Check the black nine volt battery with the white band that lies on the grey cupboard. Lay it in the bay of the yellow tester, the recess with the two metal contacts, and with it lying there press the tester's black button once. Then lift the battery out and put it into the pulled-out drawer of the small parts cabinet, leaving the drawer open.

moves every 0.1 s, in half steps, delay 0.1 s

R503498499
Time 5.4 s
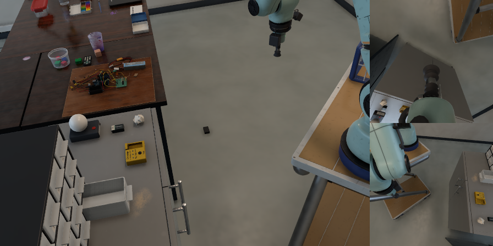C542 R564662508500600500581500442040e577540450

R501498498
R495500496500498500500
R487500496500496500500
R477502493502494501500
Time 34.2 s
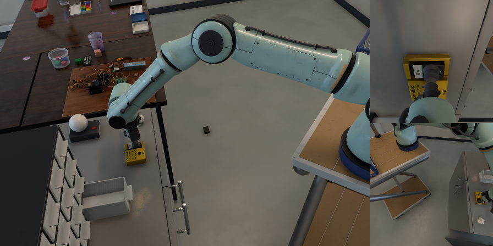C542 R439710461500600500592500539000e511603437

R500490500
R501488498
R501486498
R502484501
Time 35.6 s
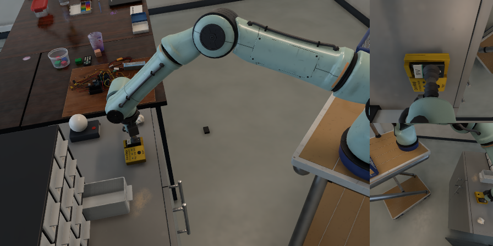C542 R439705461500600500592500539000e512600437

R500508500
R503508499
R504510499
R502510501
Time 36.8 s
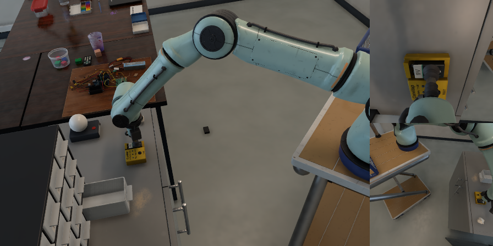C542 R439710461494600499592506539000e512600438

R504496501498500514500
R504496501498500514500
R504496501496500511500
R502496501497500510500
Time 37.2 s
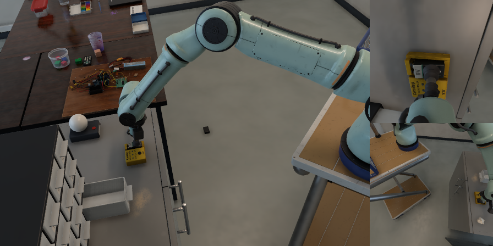C542 R440709461484599498591516539000e514596440

R502498501
hold
hold
R503496499
R503492499
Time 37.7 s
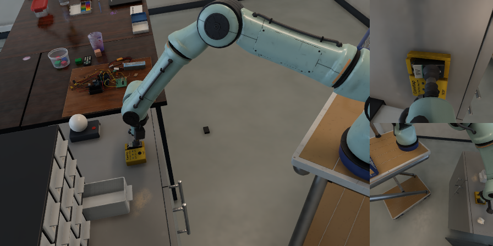C542 R440709461480598497590520539000e515595441

R502486501
R500484500
R500482500
R502482501
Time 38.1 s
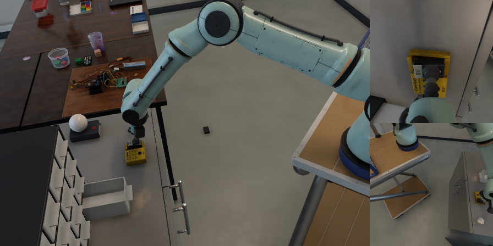C542 R440707461480598497590520539000e515594441

R502484501
R502488501
R502492501
hold
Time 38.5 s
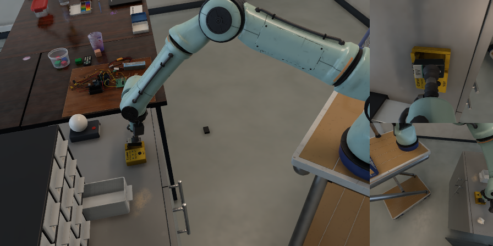C542 R440704461480598497590520539000e516592441

hold
hold
hold
R500498500
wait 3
R502492501
R502486501
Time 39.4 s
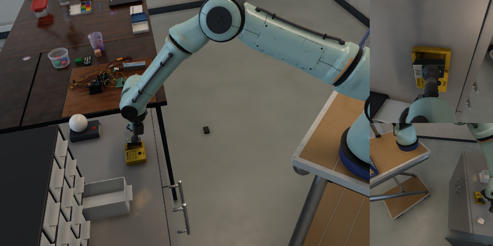C542 R440704461480598497590520539000e516592441

R500478500
R501472498501500498500
R502464494501500496500
R500458487501500496500
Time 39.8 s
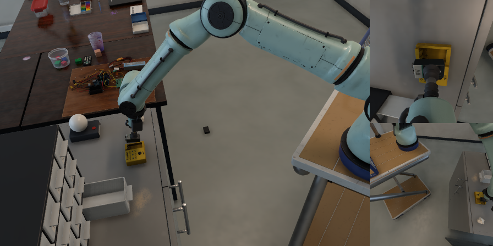C542 R440699461481598497590519539000e517589441

R496454478501500496500
R494452471502500494500
R494454460500500494500
R494458454500500494500
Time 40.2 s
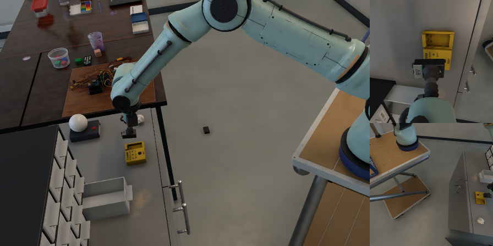C542 R438689455484599498591515539000e518583436

R493464443502500494500
R493470437502500494500
R491480434500500494500
R489488434500500494500
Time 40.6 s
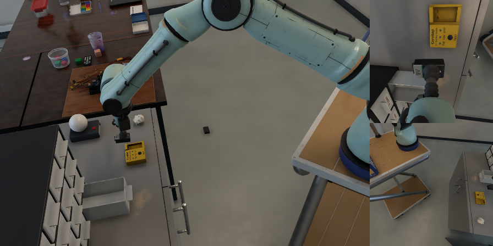C542 R436682442489599499592511539000e517578428

R489494434502500494500
R492496432502500494500
R492500432
R491504434499500496500
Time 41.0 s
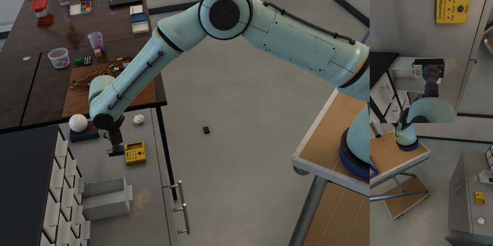C542 R434682427493600500592507539000e515578419

R493508441500500494500
R495510448501500496500
R496514453501500496500
R497512457501500496500
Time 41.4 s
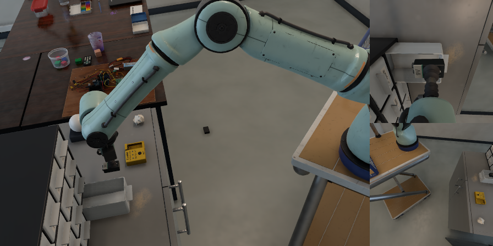C542 R432684414497600500592503539000e512580412

R496512465
R498514472501500498500
R500510481
R500502487
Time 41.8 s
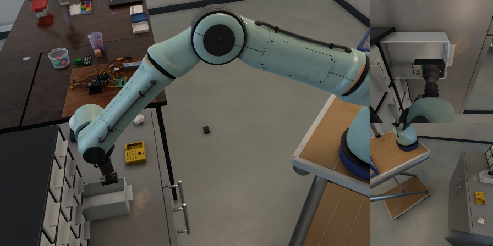C542 R431688407499600501592500539000e510584407

R502498494
hold
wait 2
R502498501
R503502499
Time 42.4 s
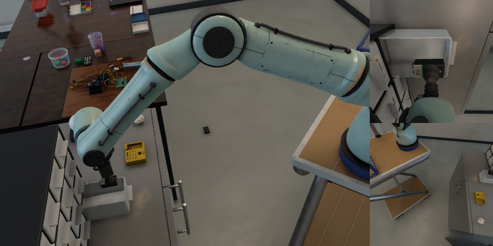C542 R431688406499600501592501539000e509585406

R503506497
R503508499
R504508501
R504508501
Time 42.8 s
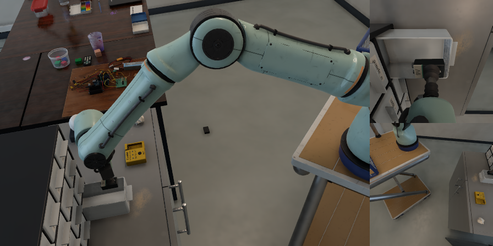C542 R431690405499600501592501539000e509585405

R503510499
R503510499
R502508501
R502506501
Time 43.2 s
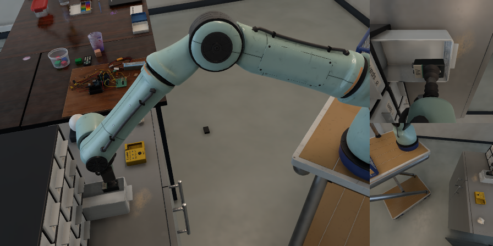C542 R431693405499600501592501539000e508587405

R502508501
R502508501
R502508501
R502508501
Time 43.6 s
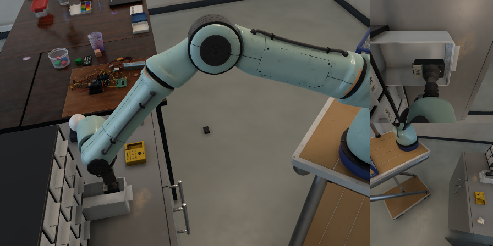C542 R431695405499600501592501539000e508588405

R502508501
R502508501
R502508501
R501508503
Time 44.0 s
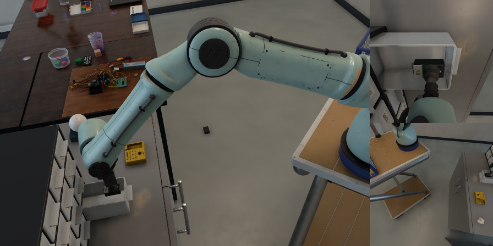C542 R431697405499600501592501539000e507590405

R501508503
R502508501
R502508501
R502510501
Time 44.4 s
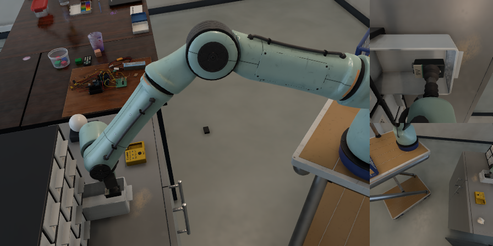C542 R431700405499600501592501539000e507592405

R502510501
R502508501
R502508501
R502508501
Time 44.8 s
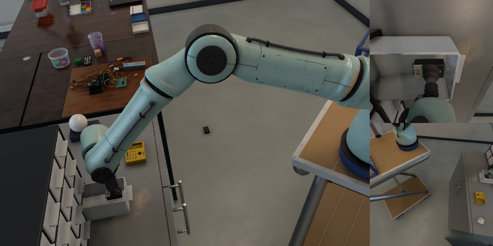C542 R431702406499600501592501539000e506593405

R500508500
R500508500
R502508501
R502508501
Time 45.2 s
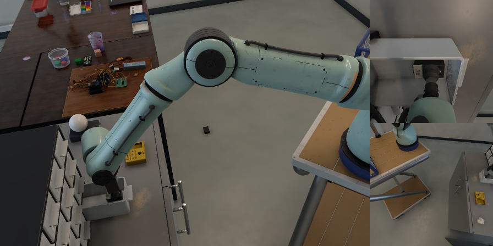C542 R431705406499600501592501539000e505595405

R502508501
R503506499
R503504499
R503504499
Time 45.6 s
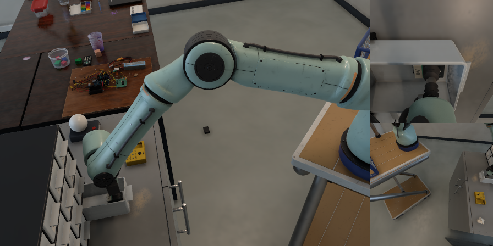C542 R431707405499600501592501539000e505597405

R502504501
R502502501
R502502501
R502502501
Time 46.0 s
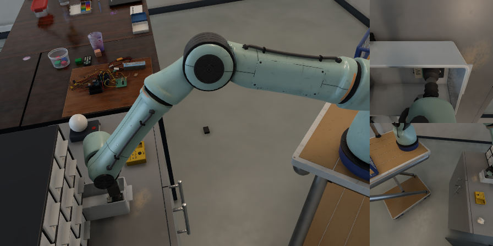C542 R431708405499600501592501539000e505598405

R502502501
R502502501
R502502501
R502498501
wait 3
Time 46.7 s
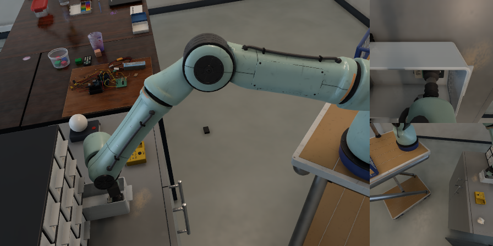C542 R431709405499600501592501539000e504598405

hold
hold
R502498501500500500530
hold
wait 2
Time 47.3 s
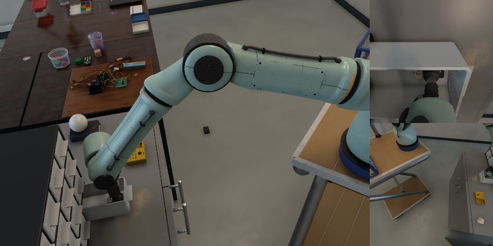C542 R431709405499600501592500539040e504599405

hold
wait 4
R502490501
R502482501
R503474499
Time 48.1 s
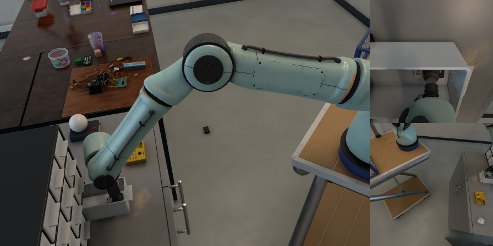C542 R431708406499600501592500539040e505598405

R503466499
R502456501
R503448503
R507442504
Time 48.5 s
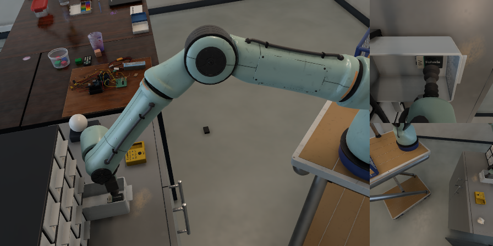C542 R431702405499600501592501539040e506593405

R511440504
R516438503
R522436505
R525438506
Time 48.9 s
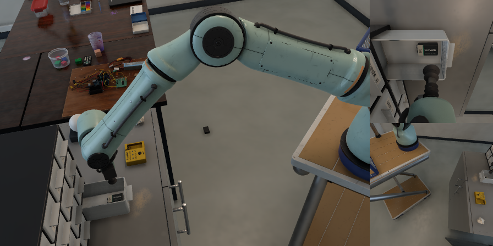C542 R433689406499600501592501539040e510583406

R530442505
R536452507
R541462509
R539472510
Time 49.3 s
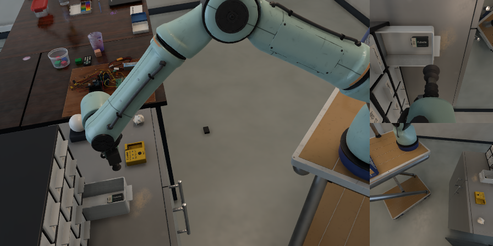C542 R439677407499600501592501539040e516571407

R531478510
R523484507
R518490503
hold
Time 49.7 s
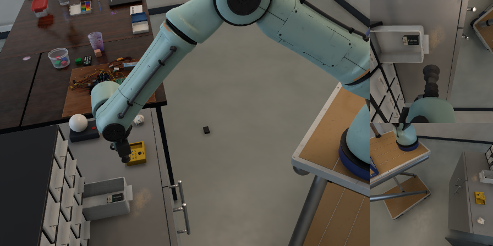C542 R446672409499600501592501539040e521564408

hold
hold
hold
hold
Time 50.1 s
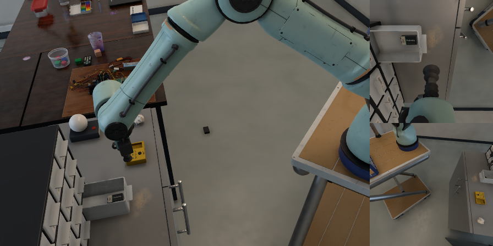C542 R447672409499600501592500539040e522564408

hold
hold
hold
hold
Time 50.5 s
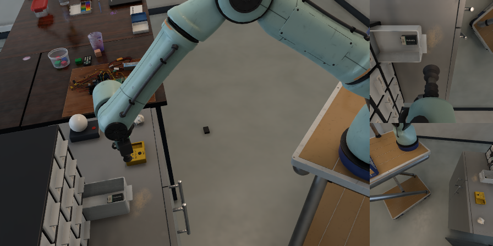C542 R447672409499600501592500539040e522564408

hold
hold
hold
hold
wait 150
done
